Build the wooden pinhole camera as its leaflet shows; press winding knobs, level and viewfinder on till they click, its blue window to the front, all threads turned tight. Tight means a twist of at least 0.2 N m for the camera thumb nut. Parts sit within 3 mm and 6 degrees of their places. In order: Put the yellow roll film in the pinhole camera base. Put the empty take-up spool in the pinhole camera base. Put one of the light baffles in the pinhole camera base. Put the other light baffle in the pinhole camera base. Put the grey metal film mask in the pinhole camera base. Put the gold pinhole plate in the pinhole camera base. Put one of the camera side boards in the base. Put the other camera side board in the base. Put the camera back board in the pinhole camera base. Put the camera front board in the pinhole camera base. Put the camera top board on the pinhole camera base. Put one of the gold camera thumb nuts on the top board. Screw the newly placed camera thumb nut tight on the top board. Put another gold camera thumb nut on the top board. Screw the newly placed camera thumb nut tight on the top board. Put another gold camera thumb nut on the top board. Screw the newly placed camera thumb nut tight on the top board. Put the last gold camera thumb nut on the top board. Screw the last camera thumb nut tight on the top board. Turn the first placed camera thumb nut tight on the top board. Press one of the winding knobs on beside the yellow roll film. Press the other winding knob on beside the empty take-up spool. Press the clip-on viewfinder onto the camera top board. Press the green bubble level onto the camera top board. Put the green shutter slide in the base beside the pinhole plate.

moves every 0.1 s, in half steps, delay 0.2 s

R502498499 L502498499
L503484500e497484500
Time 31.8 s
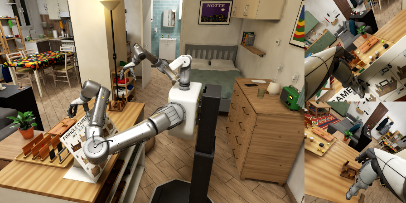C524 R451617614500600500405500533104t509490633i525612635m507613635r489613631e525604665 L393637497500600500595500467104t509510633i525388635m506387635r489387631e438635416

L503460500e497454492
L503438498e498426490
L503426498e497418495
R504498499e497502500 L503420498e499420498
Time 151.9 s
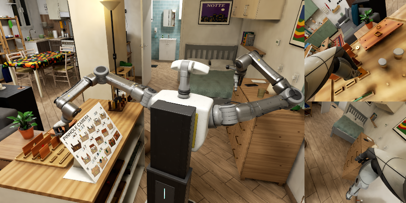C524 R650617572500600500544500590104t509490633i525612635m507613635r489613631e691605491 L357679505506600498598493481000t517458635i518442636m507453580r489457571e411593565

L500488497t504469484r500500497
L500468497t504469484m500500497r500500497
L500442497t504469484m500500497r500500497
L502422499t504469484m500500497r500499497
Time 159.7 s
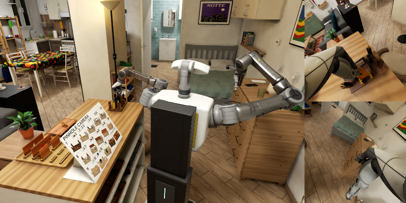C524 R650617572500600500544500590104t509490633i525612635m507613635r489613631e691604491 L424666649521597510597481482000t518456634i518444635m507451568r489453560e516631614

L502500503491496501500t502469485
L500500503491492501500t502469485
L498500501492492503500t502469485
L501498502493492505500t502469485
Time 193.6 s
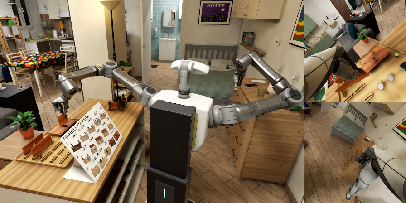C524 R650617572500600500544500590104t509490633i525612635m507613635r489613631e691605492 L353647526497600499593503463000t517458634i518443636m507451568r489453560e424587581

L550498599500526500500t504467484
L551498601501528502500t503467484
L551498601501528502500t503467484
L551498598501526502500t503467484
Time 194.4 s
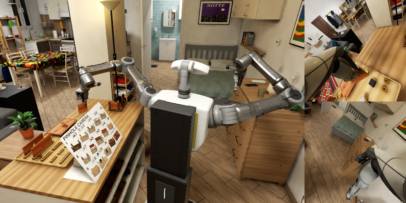C524 R650617572500600500544500590104t509490633i525612635m507613635r489613631e691605491 L374647568493600500573505432000t517458634i518443636m507451568r489453560e453586603

L549498598501526502500t503467484
L550498599501526502500t503467484
L550498599501526502500t503467484
L550498599501526502500t503467484
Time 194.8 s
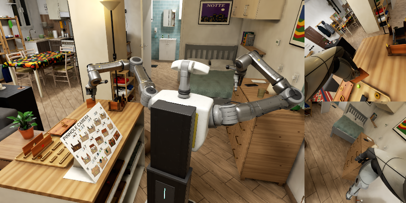C524 R650617572500600500544500590104t509490633i525612635m507613635r489613631e691604491 L384647589492600501559506420000t517458634i518443636m507451568r489453560e469587609

L549498598501526502500t503467484
L549498598500526503500t503467484
L550498599500526503500t503467484
L550498599501526502500t503467484e557504504
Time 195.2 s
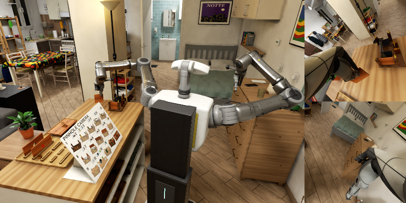C524 R650617572500600500544500590104t509490633i525612635m507613635r489613631e691604491 L394647610491600503543506410000t517458634i518443636m507451568r489453560e483589613

L550498599502526503500t503467484
L549498598502526503500t503467484
L549498598501526502500t503467484
L549498598501526502500t503467484e533510502
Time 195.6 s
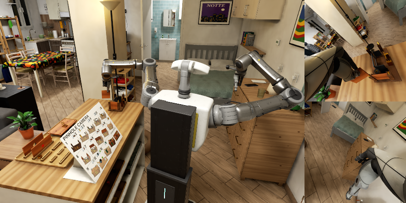C524 R650617572500600500544500590104t509490633i525612635m507613635r489613631e691604491 L404647631490599504526507404000t517458634i518443636m507451568r489453560e494591614

L550498599501526502500t503467484e527508501
L549496598502524503500t503468484e523512501
L549496598502524503500t503468484e517516503
L543500590502524503500t503467484e509516503
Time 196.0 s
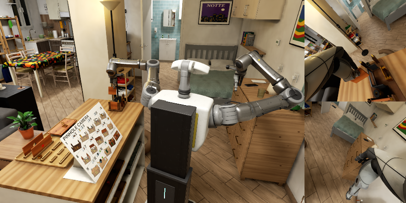C524 R650617572500600500544500590104t509490633i525612635m507613635r489613631e691604491 L414648652489599505508506400000t517458634i518443636m507451568r489453560e500593614

L535506571501520502500t503468484
L522510546501512502500t503468484
L509514520t503468484
L502514503t503468484
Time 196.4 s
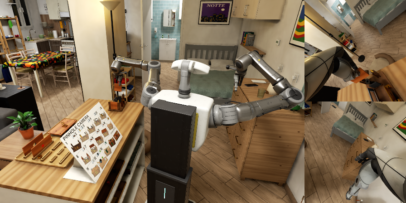C524 R650617572500600500544500590104t509490633i525612635m507613635r489613631e691604491 L423648670488599507491506401000t517458634i518443636m507451567r489453560e502596615

Lt503468484
Lt503468484
Lt503468484
Lt503468484
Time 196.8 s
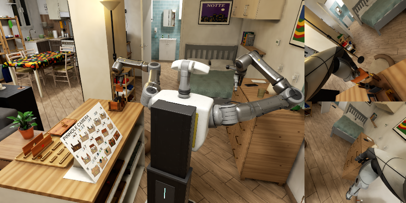C524 R650617572500600500544500590104t509490633i525612635m507613635r489613631e691604491 L425651673488599508489506401000t517458634i518442636m507451567r489453560e502598615

Lt503468484
Lt503468484
Lt503468484
L498496497t503468484
Lt503468484
Lt503468484
Lt503468484
Lt503468484
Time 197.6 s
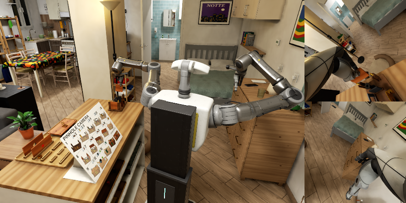C524 R650617572500600500544500590104t509490633i525612635m507613635r489613631e691604491 L424651673488599508489507401000t517458634i518442636m507451567r489453560e502598615

L500502500t503468484i507534481
L498506501502500499500t502468484
L497508500t502468484
L499508498t503468484
L500510497t503468484
L500510497t503468484
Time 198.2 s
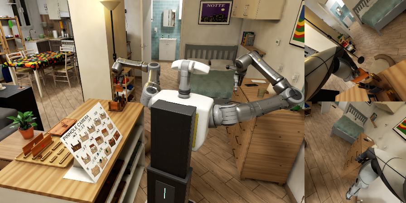C524 R650617572500600500544500590104t509490633i525612635m507613635r489613631e691604491 L424652674489599508490507401000t517458634i518443636m507451567r489453560e502599615

L500510497t503468484
L499508498t503468484
L499508498t503468484
L500508497t503468484
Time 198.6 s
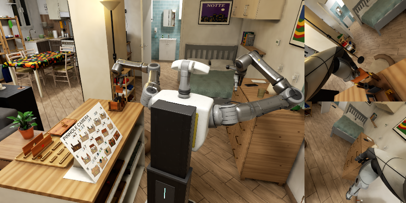C524 R650617572500600500544500590104t509490633i525612635m507613635r489613631e691604491 L424655674489599508490507401000t517458634i518443636m507451567r489453560e502600616

L500508497t502468484
L500506497t502468484
L500504497t502468484
L502502496t502468484
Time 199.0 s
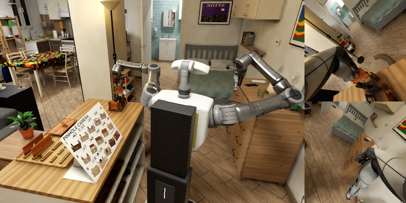C524 R650617572500600500544500590104t509490633i525612635m507613635r489613631e691604491 L424657674489599508489507401000t517458634i518443636m507451567r489453560e502601616

L502502496t502468484
L502502496499500498500t502468485
L499502498499500496500t502468485
L496500498500500493500t502468484
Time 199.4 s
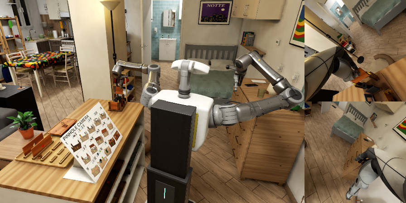C524 R650617572500600500544500590104t509490633i525612635m507613635r489613631e691604491 L424658674489599509489507401000t517458634i518443636m507451567r489453560e502602616

L493502497499500491500t502468484
L492502499499500491500t502468484
L492504499500500490500t502468484e476496500
L492504499501500492500t502468484
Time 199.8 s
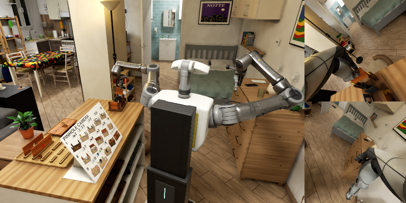C524 R650617572500600500544500590104t509490633i525612635m507613635r489613631e691604491 L424659674493599508490507401000t517458634i518443636m507451567r489453560e499602616

L493504497501500494500t502468484
Lt502468484
Lt502468484
Lt502468484
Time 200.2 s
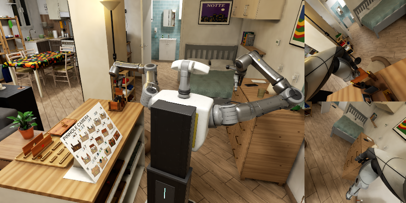C524 R650617572500600500544500590104t509490633i525612635m507613635r489613631e691604491 L422660674498600508490507401000t517458634i518443636m507451567r489453560e495601616

Lt502468484
L500504497t502468484
L500516497t502468484
L500532497t502468484
L500542497t502468484
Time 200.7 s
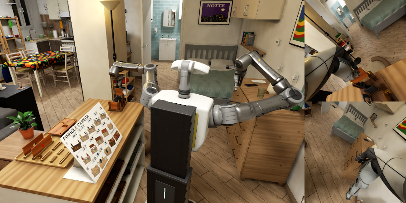C524 R650617572500600500544500590104t509490633i525612635m507613635r489613631e691604491 L422661674498600508490507401000t517458634i518443636m507451567r489453560e495601616

L500550497t502468484
L500552497t502468485e493528505
L500544497500500500500t502468485
L500528497t502468485
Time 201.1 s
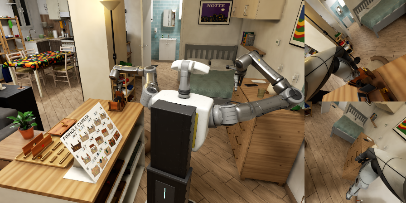C524 R650617572500600500544500590104t509490633i525612635m507613635r489613631e691604491 L423669674498600507490507401000t517458634i518443636m507451567r489453560e494607617

L500514497t502468484
Lt502468484
Lt502468484
Lt502468484
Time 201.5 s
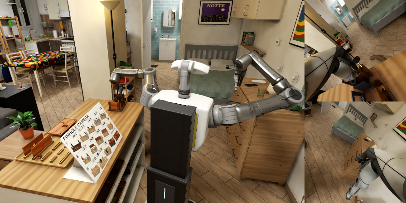C524 R650617572500600500544500590104t509490633i525612635m507613635r489613631e691604491 L422676674499600507490507401000t517458634i518443636m507451567r489453560e494610617

Lt502469486i507532483
Lt501485494i503516493
Lt500501500i501500500
Li500499500
hold
Lt500500499i499500500
Lt500501500i500499500
Lt499505500i499495499m500500501r500501501
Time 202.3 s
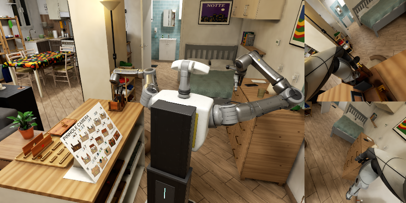C524 R650617572500600500544500590104t509490633i525612635m507613635r489613631e691604491 L422676674499600507490507401000t517460634i518440636m507451567r489453560e494610617

Lt499506500i499493499m500501505r500502505
L500498497t499504500i499495499m500501504r500503507
Lt500500501i500498500m500501507r500502507
L500480497t500498500m500500505r500501506
L500450497m500499504
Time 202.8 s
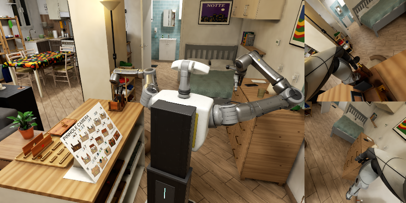C524 R650617572500600500544500590104t509490633i525612635m507613635r489613631e691604491 L422676674499600507490507401006t516466634i517434635m507452571r489455565e494610617

L493428483500496500500m500500502
L483422461499492498500m500500502r500500501e503452493
L469440434499488498500m500500502e495456493
L457468413499482498500m500500502e492472496
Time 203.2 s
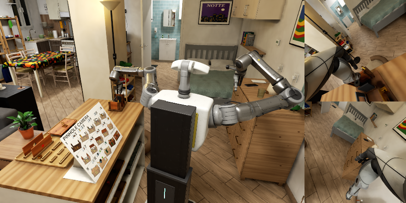C524 R650617572500600500544500590104t509490633i525612635m507613635r489613631e691604491 L422668673498600507491507401004t516464634i517434635m507452577r489456571e495606617

L449490399499478498500e486486498
L444498395499478498500m500500502e479492498
L446500394497478500500e472494498
L448500395497478500500
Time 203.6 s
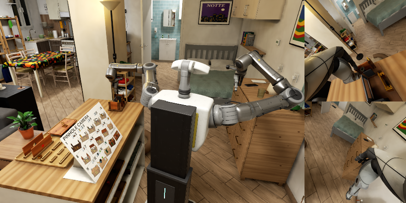C524 R650617571500600500544500590104t509490633i525612635m507613635r489613631e691604491 L414660657498600507503507400004t516464634i517434635m507453579r489456571e493599616

L448498395499478498500
L447498396499478498500
L446498394497478500500e451496493
L447500393497478500500e450494491
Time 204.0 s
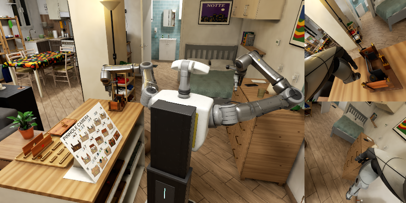C524 R650617572500600500544500590104t509490633i525612635m507613635r489613631e691604491 L403661636498600506518507402004t516464634i517434635m507452581r489456571e486597615

L448500395499478498500e443496488
L447498393499478498500e439500486
L446498394497478500500e441500485
L447498396497476500500
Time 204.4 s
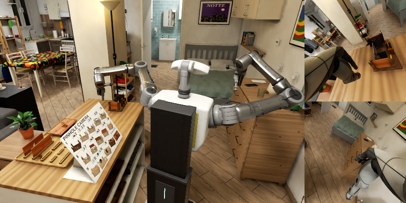C524 R650617572500600500544500590104t509490633i525612635m507613635r489613631e691604491 L392661615498600506534506406004t516464634i517434635m507452581r489456571e475596613

L450498396499478498500
L448498395499478498500
L448498395499478498500
L448498395499478498500
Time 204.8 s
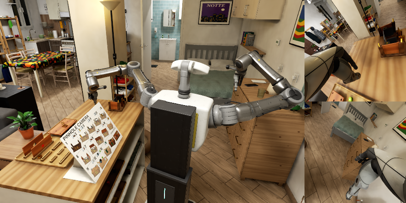C524 R650617572500600500544500590104t509490633i525612635m507613635r489613631e691605491 L381661594498600504548505412004t516464634i517434635m507452581r489456571e461596609

L448498395497478500500
L448498395498476501500
L448498395498476501500
L448498395500478500500
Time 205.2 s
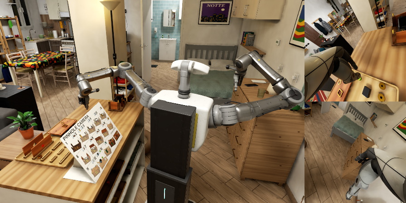C524 R649617572500600500544500590104t509490633i525612635m507613635r489613631e691605491 L370661573499600503561503421004t516464634i517434635m507452581r489456571e445596601

L448498395499478498500
L448498395497478500500
L448498395498478501500
L450498396498478501500
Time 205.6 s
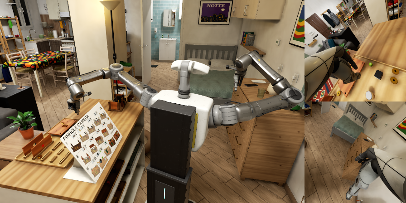C524 R649617572500600500544500590104t509490633i525612635m507613635r489613631e691605491 L359661552499600503573503432004t516464634i517434635m507452581r489456571e430595590

L450498396498476501500
L448498395498476501500
L447498396498478501500
L447498396498478501500
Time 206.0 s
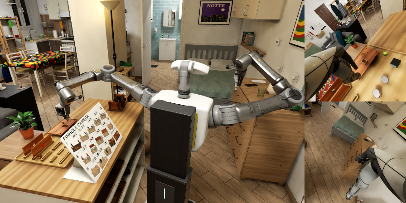C524 R649617572500600500544500590104t509490633i525612635m507613635r489613631e691605491 L348661531499600502583501444004t516464634i517434635m507452581r489456571e418594576

L448498395498478501500
L450498396498478501500
L450498396498476501500
L447498396498476501500
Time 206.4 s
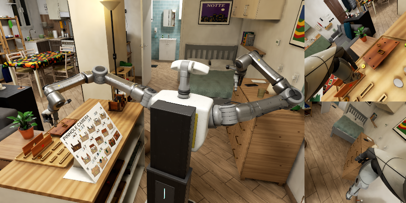C524 R649617572500600500544500590104t509490633i525612635m507613635r489613631e691605491 L337661510500600501591501458004t516464634i517434635m507452581r489456571e409592558

L449506399498478501500
L453518408498480501500
L464534430498484501500
L479550459
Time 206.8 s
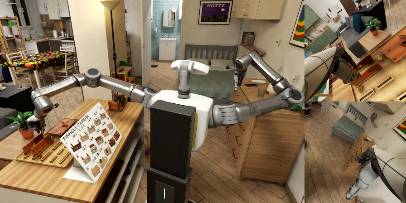C524 R650617572500600500544500590104t509490633i525612635m507613635r489613631e691605491 L327661489501600501596500473004t516464634i517434635m507452581r489456571e403591539

L491544484498496501500
L498522497
hold
hold
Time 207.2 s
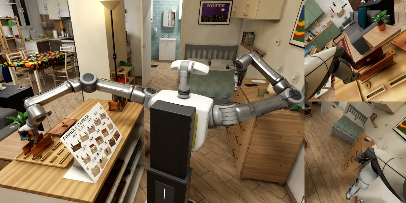C524 R649617571500600500544500590104t509490633i525612635m507613635r489613631e691605492 L322670479501600501598499480004t516464634i517434635m507452581r489456571e401594527

hold
L500500497
hold
L502502499
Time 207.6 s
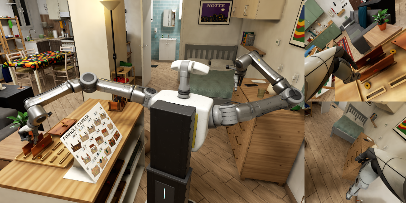C524 R650617572500600500544500590104t509490633i525612635m507613635r489613631e691605492 L322670479501600500598499481004t516464634i517434635m507452581r489456571e401594528

hold
hold
hold
L503512493501500502500t499503500i499498500
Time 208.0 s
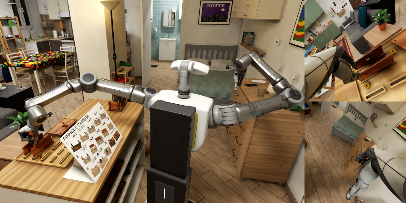C524 R649617572500600500544500590104t509490633i525612635m507613635r489613631e691605492 L322671479501600500598499481004t516464634i517434635m507452581r489456571e401595528

L506528491
L504536492
L502532496
L500520497
hold
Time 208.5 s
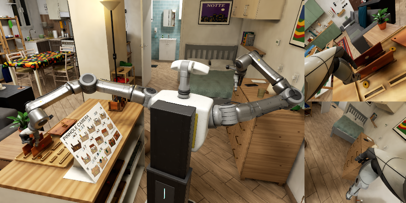C524 R649617572500600500544500590104t509490633i525612635m507613635r489613631e691605492 L322676478500600500598500481008t516467634i517433635m507452581r489456571e400596526

hold
hold
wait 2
L503496498
hold
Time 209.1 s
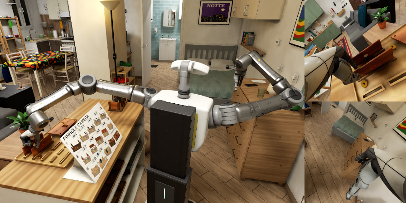C524 R649617572500600500544500590104t509490633i525612635m507613635r489613631e691605492 L322678478500600500598500481008t516467634i516433635m507452581r489456571e400597525

hold
hold
Lt500497500i500503500
Lt501495500i501504500
Li501505500
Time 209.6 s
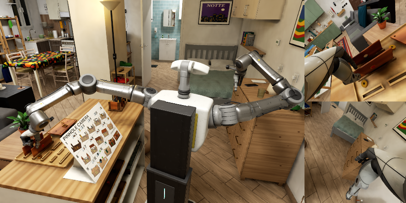C524 R649617572500600500544500590104t509490633i525612635m507613635r489613631e691605492 L322678478500600500598500481008t516467634i517433635m507452581r489456571e400596526

Lt501496500i501505500
Lt500497500i500504500
Lt500497500i500505500
Lt500497500i500505500
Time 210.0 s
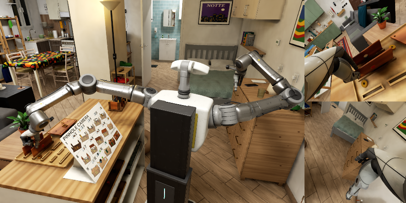C524 R649617572500600500544500590104t509490633i525612635m507613635r489613631e691605492 L322678478500600500598500481000t517461634i518439636m507452581r489456571e400597526

Lt500496499i501505498m500501499
Lt502483493i503517492m500501497r500500498
Lt503471487i505527486m500500496r500500497
L500488497t503468484i506530483m500500496r500500497
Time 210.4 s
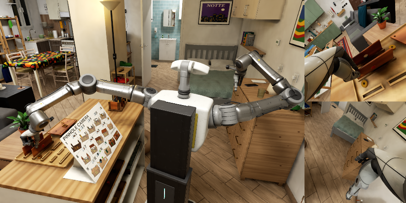C524 R650617572500600500544500590104t509490633i525612635m507613635r489613631e691605492 L322678478500600500598500481000t517460634i518442636m507453580r489456571e400596526

L500468497t503469485m500500497r500500497
L500444497t503470485i506530483m500500497r500500497
L502422496t503470485m500500497r500500497
L503408498t503470485m500500497r500500497
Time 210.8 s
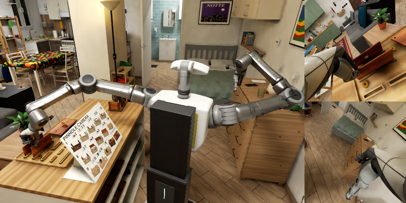C524 R649617572500600500544500590104t509490633i525612635m507613635r489613631e691605492 L322674478500600500598500481000t517458633i518442635m507453575r489456567e400596527

L500402497t503470486m500500497r500499497
L500410497t503470486m500500497r500499497
L500424497t503470486m500500497
L502446496t503470485m500499497r500499498
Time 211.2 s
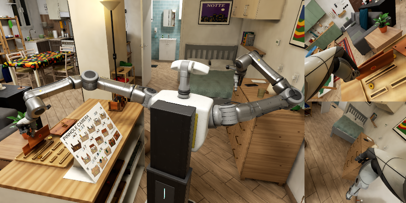C524 R650617572500600500544500590104t509490633i525612635m507613635r489613631e691605492 L322656478500600500598500481000t517458633i518442635m507453571r489456563e402592530

L502474496t503470485
Lt503470485r500499499
Lt503470486r500499499
Lt503470486
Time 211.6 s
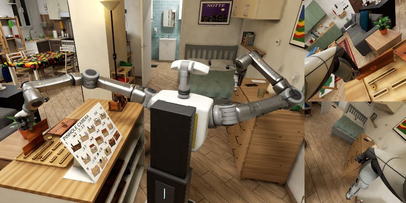C524 R650617572500600500544500590104t509490633i525612635m507613635r489613631e691605492 L322647479500600500598500481000t517458633i518442635m507452568r489455561e403589531

Lt503470486
L503498500t503470485
L516498523t503470485
L528498551t503470485
L542496581501500502500t503470486
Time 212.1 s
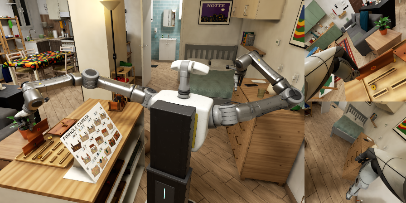C524 R649617572500600500544500590104t509490633i525612635m507613635r489613631e691605492 L323647479500600500598500481000t517458633i518442635m507452568r489454560e403589532

L549498595503498500500t503470486
L554498602t503470486
L555498600503498498500t503470485e539520612
L555498600t503470485e544528608
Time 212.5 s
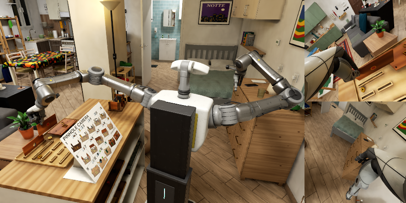C524 R649617572500600500544500590104t509490633i525612635m507613635r489613631e691605492 L331647496498600501598502482000t517458633i518442635m507452568r489454560e406590549

L553500600503498498500t503470485e548534603
L552498603t503470486e557528599
L554498602503500498500t503470486e564524595
L555498603503500498500t503470486e566528588
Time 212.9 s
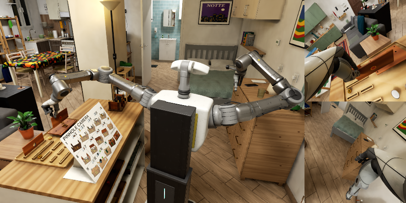C524 R649617572500600500544500590104t509490633i525612635m507613635r489613631e691605492 L342647517498600502599502483000t517458633i518442635m507452568r489454560e415595572

L554498602506498498500t503470485
L554498602t503470485
L554498602t503470485
L554498602503500498500t503470486
